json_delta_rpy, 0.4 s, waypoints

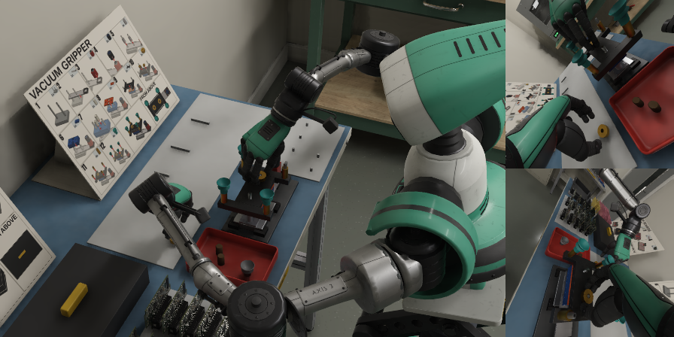R 436 -18 108, 15 -8 -99, 41 91 -1, 25, tips 15 29 123, 24 68 125, 6 70 125, -9 40 62, -21 40 56. L 571 146 54, 16 -1 -99, 0 100 -1, 40, tips 15 -20 125, 24 -74 126, 6 -74 125, -10 -40 66, -21 -39 60. Base. Camera 28 1088 1169, 27 -70 -66, -93 -37 0

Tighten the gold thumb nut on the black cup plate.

{"right": {"position": {"x": 2.6, "y": -1.1, "z": 0.0}, "rotation": {"roll": 0.2, "pitch": 0.0, "yaw": 42.5}, "thumb": {"thumb_x": 0.0, "thumb_y": 0.1, "thumb_z": 0.0}, "index": {"index_x": 0.3, "index_y": -0.5, "index_z": -0.2}, "middle": {"middle_x": 0.0, "middle_y": -0.7, "middle_z": -0.1}, "ring": {"ring_x": -0.2, "ring_y": 0.5, "ring_z": -1.1}, "little": {"little_x": 0.6, "little_y": 0.0, "little_z": -0.9}}, "left": {"position": {"x": -0.2, "y": -0.3, "z": 0.0}, "thumb": {"thumb_x": 0.1, "thumb_y": 0.2, "thumb_z": 0.0}, "index": {"index_x": -0.1, "index_y": 0.5, "index_z": 0.2}, "middle": {"middle_x": 0.0, "middle_y": -0.2, "middle_z": 0.1}, "ring": {"ring_x": -0.3, "ring_y": -0.3, "ring_z": -1.3}, "little": {"little_x": 0.2, "little_y": 0.0, "little_z": 0.1}}, "base": {"forward": 0.0, "left": 0.5, "turn_left": 0.0}}
